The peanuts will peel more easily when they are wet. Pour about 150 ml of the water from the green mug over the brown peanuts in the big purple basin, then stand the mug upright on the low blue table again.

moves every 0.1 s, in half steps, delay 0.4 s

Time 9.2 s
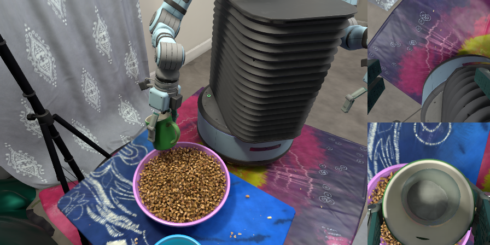C541 R483610363483598487552520583077e489558429 L641608385500600500401500486120e633567442

R554496407487502495500
R547496422489500496500
R534496444493500496500
R521496466
R510496482496500499500
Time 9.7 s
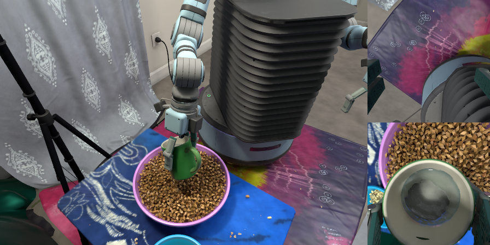C541 R497611338488597478557525578077e506556409 L641608385500600500401500486120e633567442

hold
hold
hold
hold
hold
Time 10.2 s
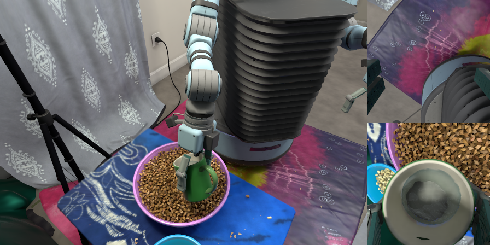C541 R503611327490596474558527577077e511552402 L641608385500600500401500486120e633567442

hold
hold
hold
hold
hold
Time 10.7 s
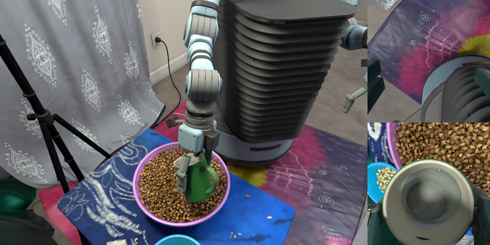C541 R503611327490596474558527577077e511552402 L641608385500600500401500486120e633567442

R500498500495502497500
R498498500491504494500
R498502500484506490500
R500504498479508485500
R500506500477508485500
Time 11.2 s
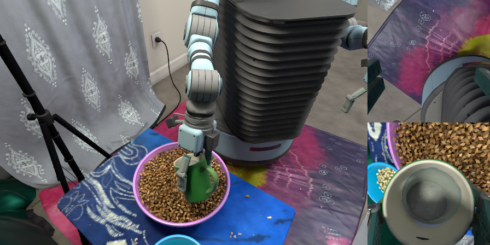C541 R503611327490596473558527577077e511552403 L641608385500600500401500486120e633567442

R500504500479508485500
R500504500480508488500
R500502500484506489500
R500502500486504491500
R500502500488504491500
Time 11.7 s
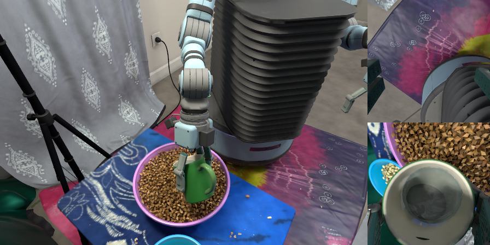C541 R503611327497592461564532569077e507556410 L641608385500600500401500486120e633567442

R500502500487504493500
R500502500487504493500
R502502500488506491500
R500502500488506491500
R500502500486504491500
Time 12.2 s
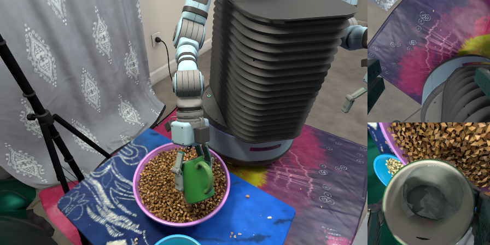C541 R503612326503585448571535561077e503559417 L641608385500600500401500486120e633567442

R500502500486504491500
R500502500486504491500
R500502500486506491500
R500502500484506490500
R500502500484506490500
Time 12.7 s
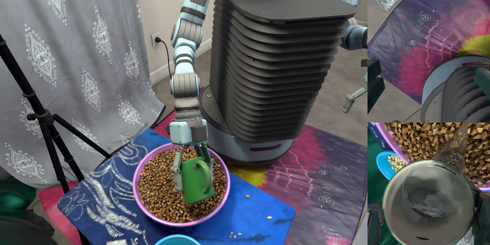C541 R503613326506578438576536554077e501560421 L641608385500600500401500486120e633567442

R500502502484506490500
R500504502484506489500
R500504500482506488500
R500504500484506490500
R500502500487504493500
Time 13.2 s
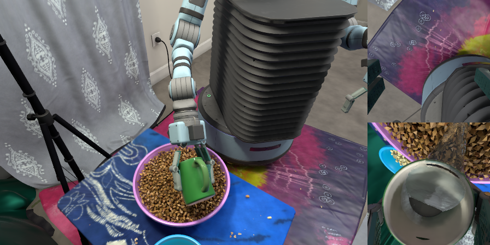C541 R504614326509568428582536545077e500562426 L641608385500600500401500486120e633567442

R500502500493504494500
R500502502496502497500
hold
hold
hold
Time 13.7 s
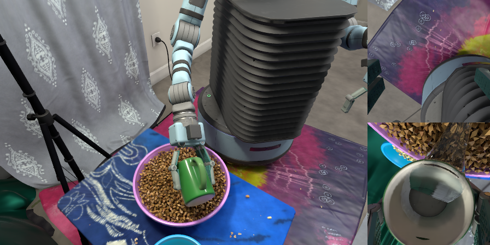C541 R504614326511556418587534535077e500563430 L641608385500600500401500486120e633567442

hold
hold
R500496502507496506500
R496490509516492511500
R485482525523490515500
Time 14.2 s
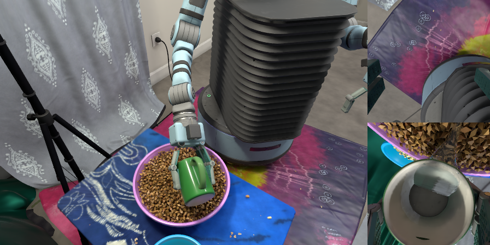C541 R504615326511555418588534534077e500563430 L641608385500600500401500486120e633567442

R474480546527490518500
R464482566530488521500
R455488580530488521500
R448490591531488519500
R445494597531488519500
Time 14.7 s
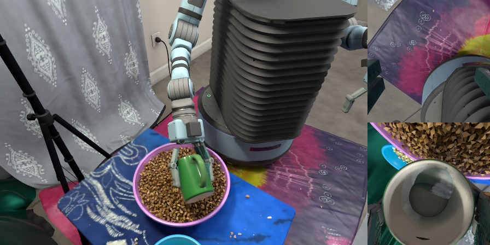C541 R502612330510567426583536543077e495562432 L641608385500600500401500486120e633567442

R442498600533488519500
R442500600533488519500
R442502600532488521500
R442504600532488521500
R445508599534488521500
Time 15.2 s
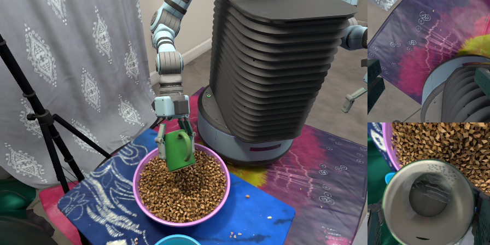C541 R491609349504583445572536559077e482556441 L641608385500600500401500486120e633567442

R448510591534488521500
R454514582534488521500
R458516573534488521500
R462520564534488521500
R469526553534490521500
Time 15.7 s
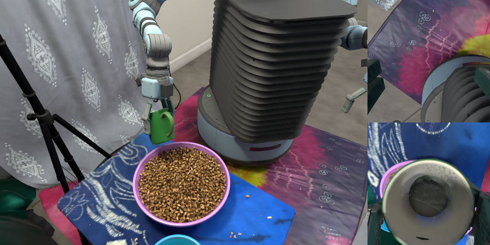C541 R476609377491595472558528576077e465539450 L641608385500600500401500486120e633567442

R475534544532490521500
R480542537532490523500
R484562529528490520500
R489580522523490517500
R497584516514494511500
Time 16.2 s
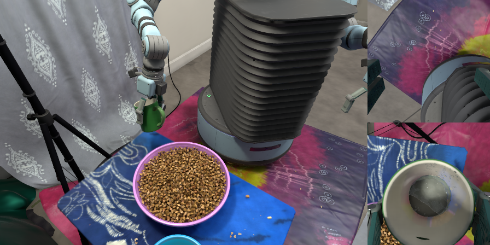C541 R466615393475597499545513588077e469545450 L641608385500600500401500486120e633567442

R503570507505496505500
R504550501
R502532500
R502518500
R500510500
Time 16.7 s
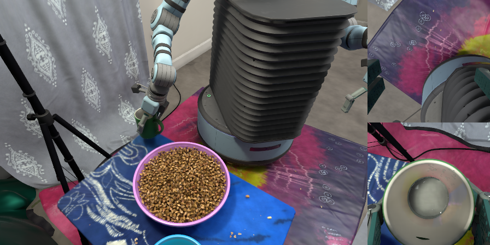C541 R462632399461591516538500592077e487559445 L641608385500600500401500486120e633567442

R500504500
R500504500
hold
hold
R500500500
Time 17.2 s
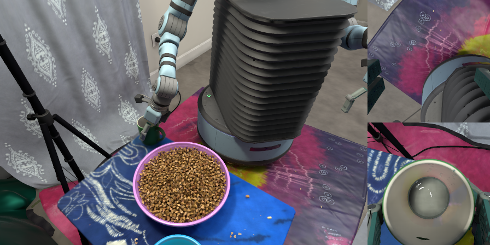C541 R463639399461591515537500593077e489561444 L641608385500600500401500486120e633567442

hold
hold
hold
R500502500500500500519
hold
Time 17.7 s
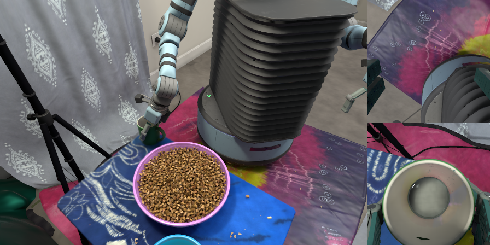C541 R463639399461591515537500593077e489561444 L641608385500600500401500486120e633567442

hold
hold
R500500498
R504492499
R511478496
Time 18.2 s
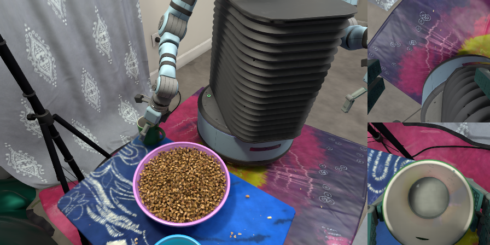C541 R463639399461591515537500593094e489561444 L641608385500600500401500486120e633567442

R518456493
R522434490500502498500
R527416489498502491500
R522410490497500487524
R513416495495500483500
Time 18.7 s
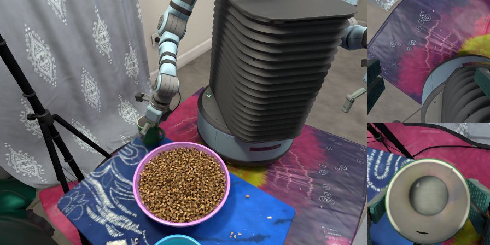C541 R464636399461591515537501593096e489560445 L641608385500600500401500486120e633567442

R504432499497500483500
R500454502499500487500
R498474502
R498490502
R498498500502502498500
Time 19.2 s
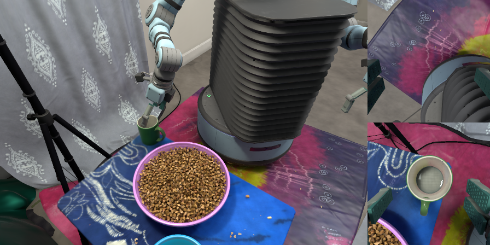C541 R469614396469594511537502593112e473549448 L641608385500600500401500486120e633567442

R500502500
hold
hold
hold
hold
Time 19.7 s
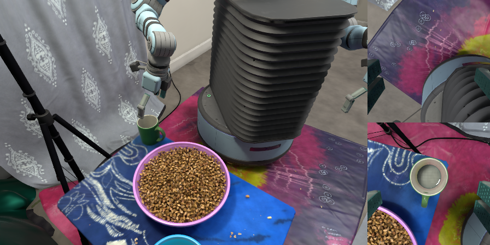C541 R469608396473596510537501593120e469544448 L641608385500600500401500486120e633567442

hold
hold
hold
hold
hold
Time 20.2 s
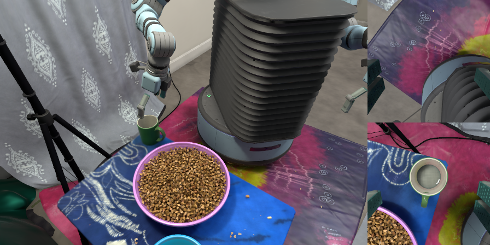C541 R469608397473596511538500593120e469544448 L641608385500600500401500486120e633567442

hold
hold
hold
hold
hold
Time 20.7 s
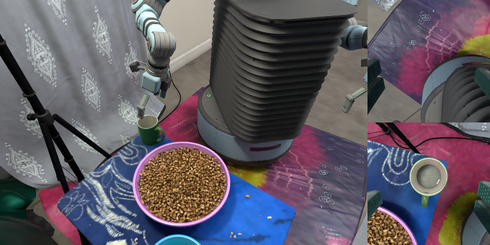C541 R469608397473596511538500593120e469544448 L641608385500600500401500486120e633567442

hold
hold
hold
hold
hold
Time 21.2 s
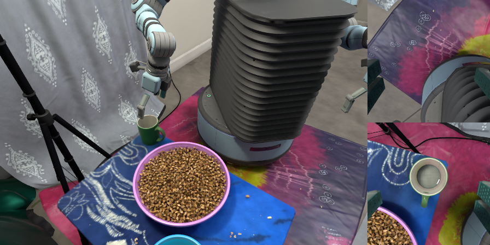C541 R469608397473596511538500593120e469544448 L641608385500600500401500486120e633567442

done
